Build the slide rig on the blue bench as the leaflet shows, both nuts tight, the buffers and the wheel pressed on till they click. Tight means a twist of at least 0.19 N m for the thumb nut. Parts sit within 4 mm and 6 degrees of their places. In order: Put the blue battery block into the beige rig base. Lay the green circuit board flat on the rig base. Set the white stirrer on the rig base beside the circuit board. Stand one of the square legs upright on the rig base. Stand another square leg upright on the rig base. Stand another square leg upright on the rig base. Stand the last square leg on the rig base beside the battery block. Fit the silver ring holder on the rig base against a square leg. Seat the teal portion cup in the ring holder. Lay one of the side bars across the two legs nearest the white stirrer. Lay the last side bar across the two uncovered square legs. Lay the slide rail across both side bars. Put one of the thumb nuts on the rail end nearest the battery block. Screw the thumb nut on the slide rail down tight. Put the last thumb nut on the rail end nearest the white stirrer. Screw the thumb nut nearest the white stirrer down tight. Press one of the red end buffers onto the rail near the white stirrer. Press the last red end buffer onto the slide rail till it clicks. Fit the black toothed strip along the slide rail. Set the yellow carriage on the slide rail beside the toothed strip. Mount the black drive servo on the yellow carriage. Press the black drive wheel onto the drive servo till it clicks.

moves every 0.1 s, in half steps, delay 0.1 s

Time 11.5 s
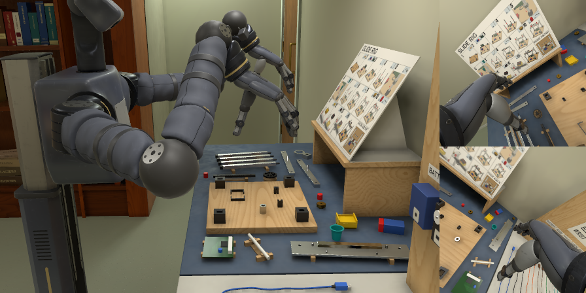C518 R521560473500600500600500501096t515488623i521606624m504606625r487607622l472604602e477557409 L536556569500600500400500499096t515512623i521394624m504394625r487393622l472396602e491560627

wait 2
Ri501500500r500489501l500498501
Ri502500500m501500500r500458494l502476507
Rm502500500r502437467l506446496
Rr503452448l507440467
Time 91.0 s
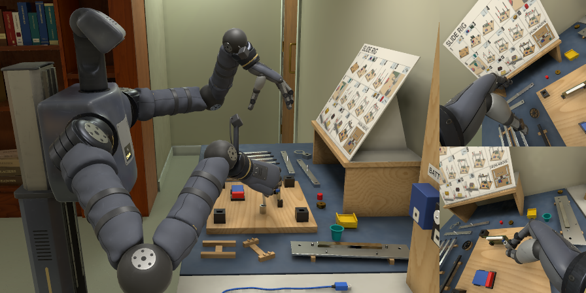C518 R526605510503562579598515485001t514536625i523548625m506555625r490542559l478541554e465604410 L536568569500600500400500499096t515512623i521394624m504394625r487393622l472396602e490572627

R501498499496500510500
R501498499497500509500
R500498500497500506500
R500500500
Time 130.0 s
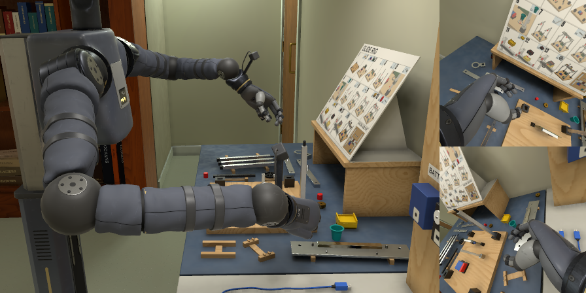C518 R534603460483547587597524506036t515522624i524572625m506573625r490540566l479539560e441567399 L539581583525568432427467440032t515476625i523429625m506430626r490460566l479461559e452548658

L493496571516482518500t500500499i500501500
L490504560516482518500t500500499
L489510545516480518500
L489516531517480520500
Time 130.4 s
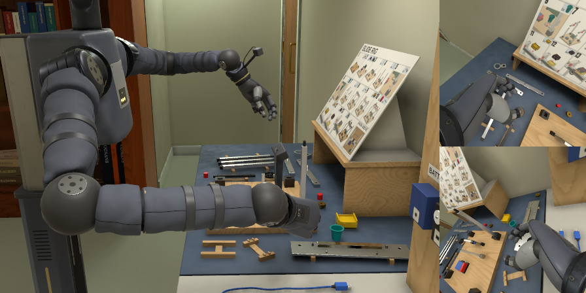C518 R534603460483547587597524506036t515522624i524572625m506573625r490540566l479539560e441567399 L536582596524579444441466427031t515476624i523430625m506430626r490460566l479461559e451545659

L490520524517482520500t500501501
L489524523516482518500t500497500i500502500m500503499r500500499
L489526526516480518500t500499500i501500500m500501500r500501500
L490524527516480518500r500500501e525500488
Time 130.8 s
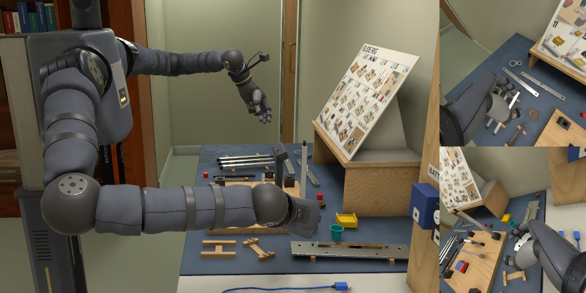C518 R534603460483547587597524506036t515522624i524572625m506573625r490540566l479539560e441567399 L534587602519588457458468415029t515475624i524431625m506432625r490460566l479461559e455546657

L490524524516482518500m500499500r500500501
L493524524517482520500
L492524526517482520500i499500500
L492524526516482518500
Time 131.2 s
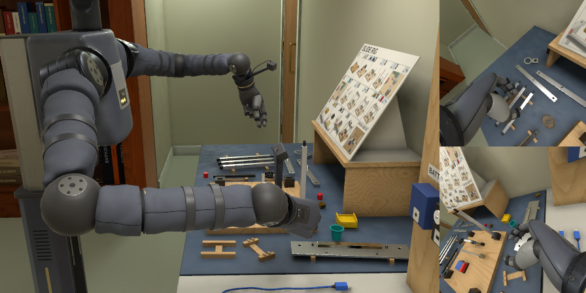C518 R534603460483547587597524506036t515522624i524572625m506573625r490540566l479539560e441567399 L532592608512594469472473408030t515476624i524430625m506431625r490460567l479461559e459547655

L492526526516482518500
L490526527516480518500t500496499i500503499m500502499r500500499l500500499
L490524524516480518500t500501500i501500500m500499500l501500500
L490528524514482520500t500497500i500501500m500501500e525498483
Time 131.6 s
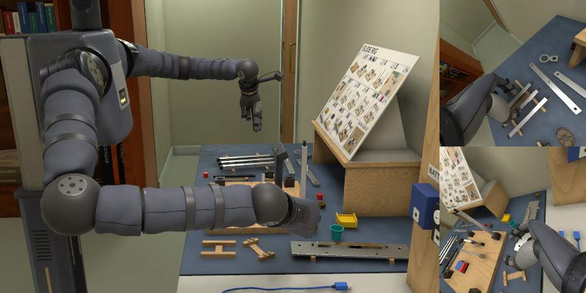C518 R534603460483547587597524506036t515522624i524572625m506573625r490540566l479539560e441567399 L529599615501598482491483402027t515474624i524432625m506432625r490460566l479461559e466549650

L490530524516482518500t500502501i500498501m500499501l500500501e527490484
L490528527516482518500t500497500i500501500m500502500l499500500e525490483
L490530527516482518500t500501500i500501500m500499500e524492484
L490536524514484517500m500501500e522492483
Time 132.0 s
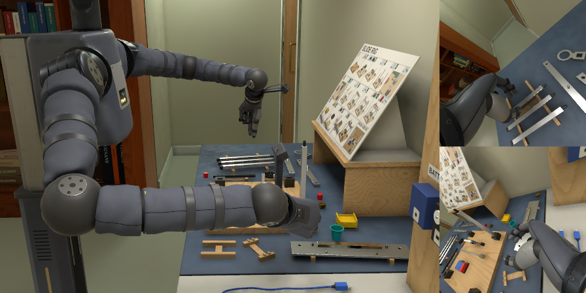C518 R534602460483547587597524506036t515522624i524572625m506573625r490540566l479539560e441567399 L527604620490599492505492400027t515474624i524431625m506432625r490460566l478461559e469548648

L495540520512486514500t500501500l501500500e521496484
L499546510t500495499i500502499m500503499l501500499e517498486
L501550501t500499500i500501500m500501500l501500500e511502489
L501540499t500497500i500502500m500501500e508504491
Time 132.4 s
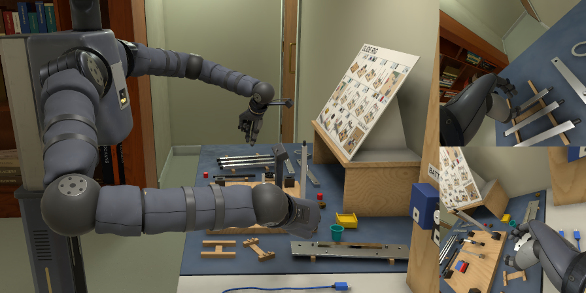C518 R534603460483547587597524506036t515522624i524572625m506573625r490540566l479539560e441567399 L526615623483598497513500401024t515472624i524433625m506434625r490460566l479461559e474546644

L500526500t501494499i499503500m500503500r500499498l500499498e506506494
L500512500t500501500i500499500m500500501r500500501l500500501
Li500499500m500499500r500500501l500500501
Lm500498500
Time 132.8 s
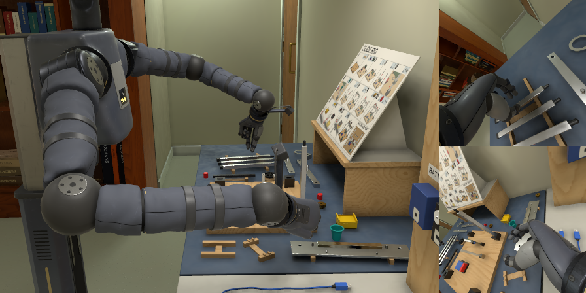C518 R534603460483547587597524506036t515522624i524572625m506573625r490540566l479539560e441567399 L526619623483598497513499401023t515472624i523434625m506434625r490460566l479461559e475547643

L500498500t500502501
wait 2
L500504500
L499510501
L499518501
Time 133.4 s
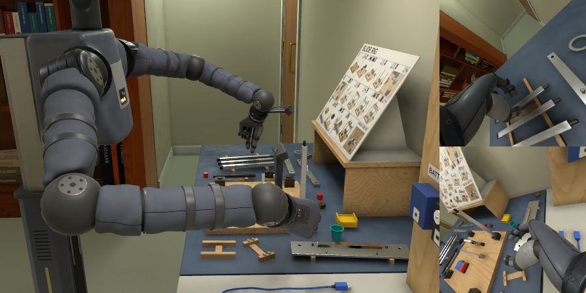C518 R534603460483547587597524506036t515522624i524572625m506573625r490540566l479539560e441567399 L526619623483599497513499401025t515474625i523434625m506433625r490460566l479461560e475548643

L497522500
L497522500
L499522501
L500520500
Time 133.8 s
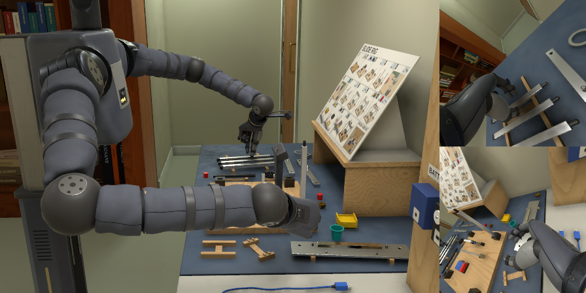C518 R534603460483547587597524506036t515522624i524572625m506573625r490540566l479539560e441567399 L526624624483598497513499401025t515474625i523434625m506433625r490460566l479461560e475550642

L500518500
L500512500
L500506500
L500502500
